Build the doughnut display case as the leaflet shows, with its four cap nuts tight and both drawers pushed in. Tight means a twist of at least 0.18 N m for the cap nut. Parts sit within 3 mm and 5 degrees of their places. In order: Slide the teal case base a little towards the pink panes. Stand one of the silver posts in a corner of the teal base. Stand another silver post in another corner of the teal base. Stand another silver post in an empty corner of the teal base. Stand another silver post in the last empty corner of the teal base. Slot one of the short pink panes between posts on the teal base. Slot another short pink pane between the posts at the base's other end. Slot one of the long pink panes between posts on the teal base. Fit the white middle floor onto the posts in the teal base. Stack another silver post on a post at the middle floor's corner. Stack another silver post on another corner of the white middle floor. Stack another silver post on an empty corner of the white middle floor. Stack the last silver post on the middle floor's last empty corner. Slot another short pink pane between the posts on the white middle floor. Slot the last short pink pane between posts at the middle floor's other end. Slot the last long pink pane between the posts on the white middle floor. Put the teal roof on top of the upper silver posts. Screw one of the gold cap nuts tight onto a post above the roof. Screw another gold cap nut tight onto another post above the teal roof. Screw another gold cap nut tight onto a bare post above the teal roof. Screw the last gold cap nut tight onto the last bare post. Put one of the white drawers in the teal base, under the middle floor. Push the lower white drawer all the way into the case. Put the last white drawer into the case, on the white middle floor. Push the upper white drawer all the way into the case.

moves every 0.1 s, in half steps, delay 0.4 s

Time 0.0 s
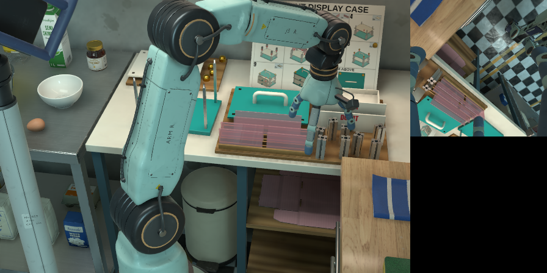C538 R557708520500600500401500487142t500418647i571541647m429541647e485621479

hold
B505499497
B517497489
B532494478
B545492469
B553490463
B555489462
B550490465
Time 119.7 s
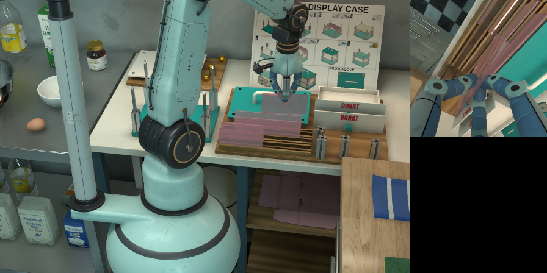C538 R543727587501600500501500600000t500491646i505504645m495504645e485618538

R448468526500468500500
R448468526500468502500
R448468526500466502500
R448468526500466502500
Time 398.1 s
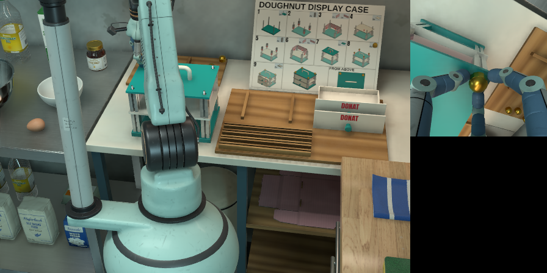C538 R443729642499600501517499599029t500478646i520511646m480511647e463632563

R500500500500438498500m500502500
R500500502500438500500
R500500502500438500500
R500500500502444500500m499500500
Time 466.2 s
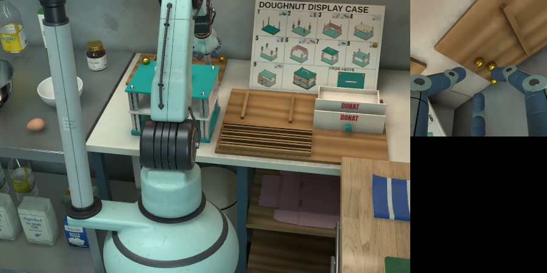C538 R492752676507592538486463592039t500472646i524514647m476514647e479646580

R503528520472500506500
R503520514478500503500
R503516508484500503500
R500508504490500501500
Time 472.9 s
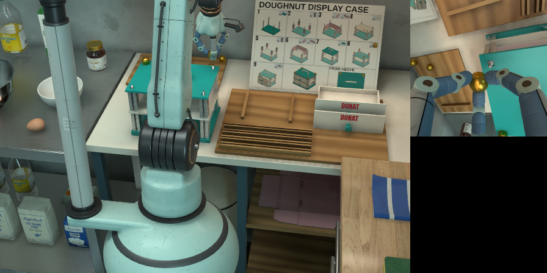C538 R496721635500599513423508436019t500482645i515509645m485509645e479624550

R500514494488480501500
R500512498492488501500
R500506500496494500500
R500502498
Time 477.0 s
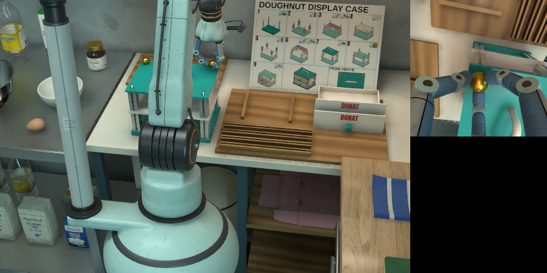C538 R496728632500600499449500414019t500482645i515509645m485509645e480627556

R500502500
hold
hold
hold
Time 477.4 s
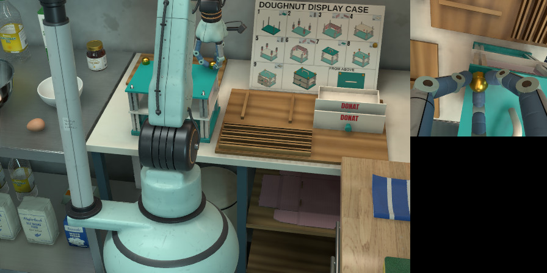C538 R496728632500600500449500414019t500482645i515509645m485509645e480627556

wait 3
R500498500500518500500
R498498500500538500500
R498500500500558500500
R500500500500574500500
R500500500500584500500t501509496i482494491
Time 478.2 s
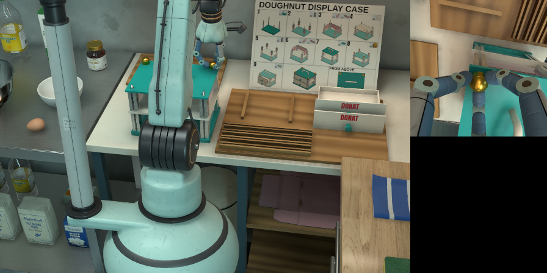C538 R496729632500600500444499417019t500482645i516509645m485509645e480627556

R500500500500586498500
R498500500500586498500
R498500500500584500500
R498500500500584502500
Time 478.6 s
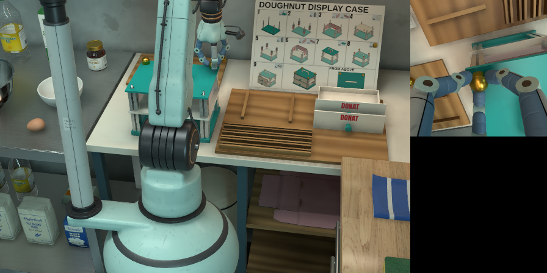C538 R496729632499600500411499455019t500482645i516508645m486509645e480627556

R498500500500584500500
R498500500500586500500
R498500500500584500500
R498500500500584500500
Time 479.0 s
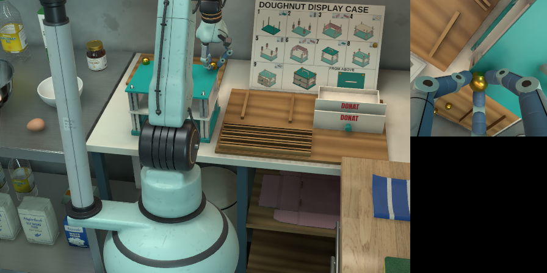C538 R496729632500600500401500517019t500482646i516508645m486509645e480627556

R498500500500586500500
R498500500500584500500
R498500500500584500500
R498500500500584502500t501509496m513494493
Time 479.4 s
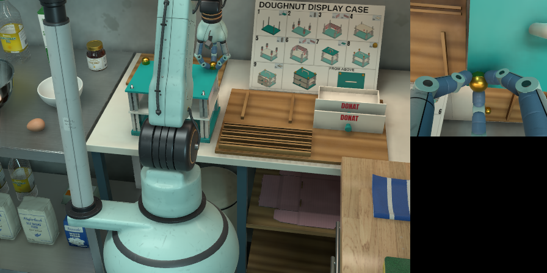C538 R496729632500600500431500572019t500482646i515508645m485509645e480627556

R500500500500584502500
R500500500500584500500
R500500500500584500500
R500500500500584500500
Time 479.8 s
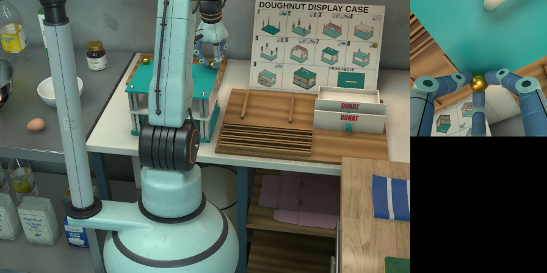C538 R496729632500600500487500599019t500482646i515509645m485509645e480627556

R500500500500584500500
R500500500500584500500
R500500500500584500500
R500500500500584500500
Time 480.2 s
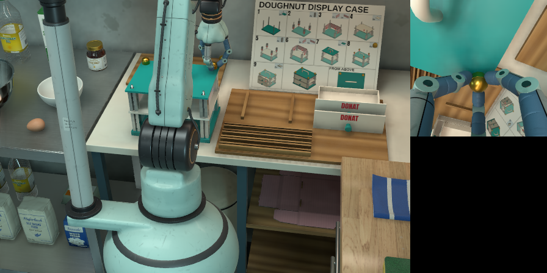C538 R497729632500600500548500588019t500482646i515509645m485509645e480627556

R500500500502584500500
R500500500502586500500
R500500500500584500500
R500500500500584500500
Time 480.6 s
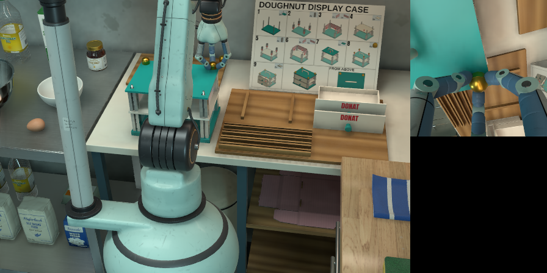C538 R496729632500600500590500543019t500482646i515509645m485509645e480627556

R500500500500586500500
R500500500500584500500
R500500500500584500500
R500500498500584500500
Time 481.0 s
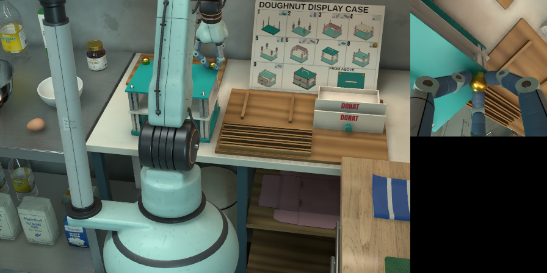C538 R496729632501600500598499481019t500482646i515509645m485509645e480627556

R500500498500584500500
R500500498500586500500
R500500498500582500500
R500500498500566500500
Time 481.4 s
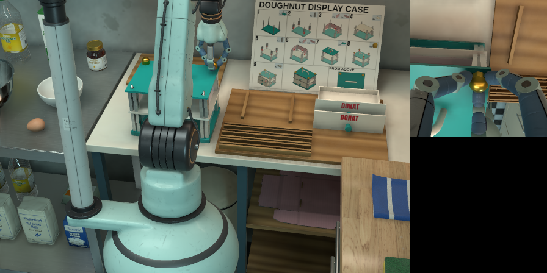C538 R496729632500600500568500427019t500482646i515509645m485508645e480627556

R500500500500548500500
R500500498500526498500
Rt501509496i483492491
hold
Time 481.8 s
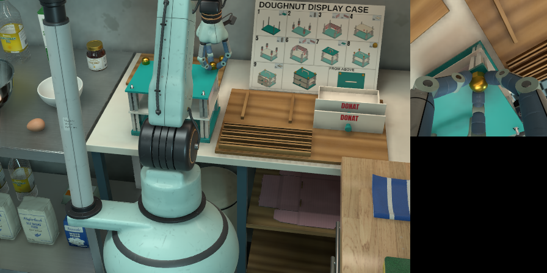C538 R496729632500600500517500401019t500482646i515509645m485508645e480627556

R500500498500500500500
hold
Rt501507497i487494493m510497495
Rt500502499i495498498m504499499
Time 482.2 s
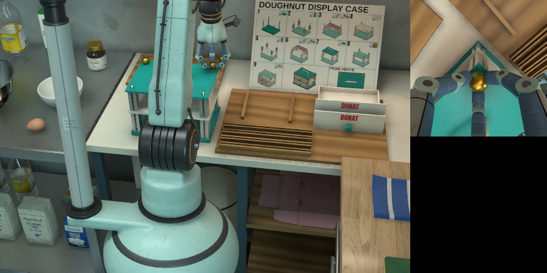C538 R496729632501600500505500400019t500482646i515508645m485508645e480627556

Rt500499500i501501500m499500500
Rt500497500i503502500m497502500
Rt500496500i504503500m496503500
Rt500493500i507505500m493505500
Ri505504501m494504501
Ri504502501
R500500502500496500500
R500500502500478500500t500500501
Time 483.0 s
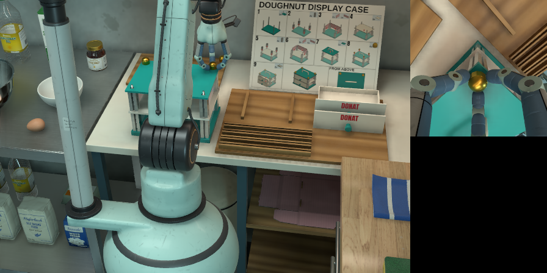C538 R496729631501600500505500400030t500476646i520511646m480511645e480627556

R500500500500456500500
R500500500500430500500
R500500500500410502500
R500502500500400500500
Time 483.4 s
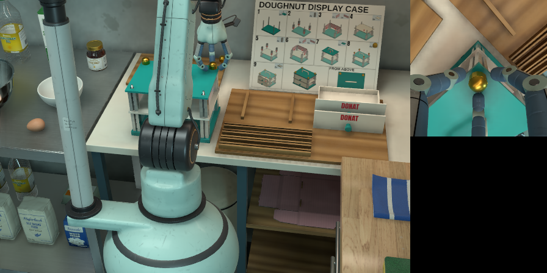C538 R496729632501600500512500401038t500472646i523513646m476513646e480627556

R500502500500398500500
R500500500500396500500
R500500500500398500500
R500500500500398500500
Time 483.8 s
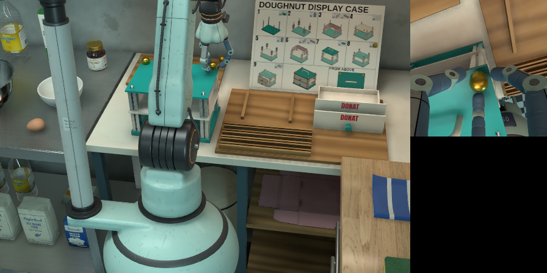C538 R496729632500600500567500426038t500473647i524513646m476513646e480627556

R500500500500396500500
R500500500500398500500
R500500500500398500500
R500500500500396500500
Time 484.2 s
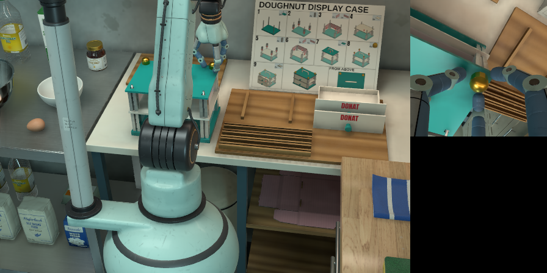C538 R496729632501600500600499494038t500473647i524513646m476513646e480627556

R500500500500398500500
R500500500500396500500
R500500500498398500500
R500500500498400500500
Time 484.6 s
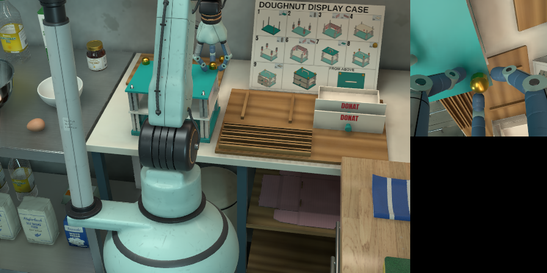C538 R496729632500600501576499565038t500473647i524513646m476513646e480627555

R500500502500396500500
R500500502500398500500
R500500500500396500500
R500502500500396500500
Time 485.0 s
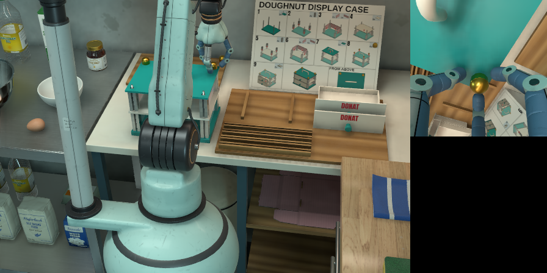C538 R496729632500600500510500600038t500473647i524513646m476513646e480627556

R500500500500398500500
R500500500500398500500
R500500500500398500500
R500500500500396500500
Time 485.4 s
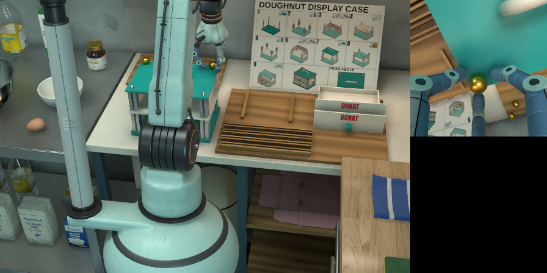C538 R496729632500600500437500578038t500473647i524513646m476513646e480627556

R500500502500398500500
R500502502500398500500
R500502500500398500500
R500500500500398500500
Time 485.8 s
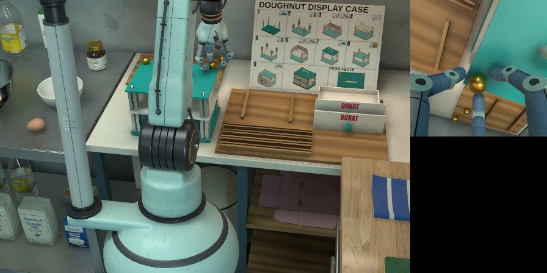C538 R496729632499600500401499512038t500473647i524513646m476513646e480627556

R500500500500400500500
R500500500502418500500
R500500500502442500500t500503499i498499500m502499500
R500502498500468500500t500505499i496498499m504498499
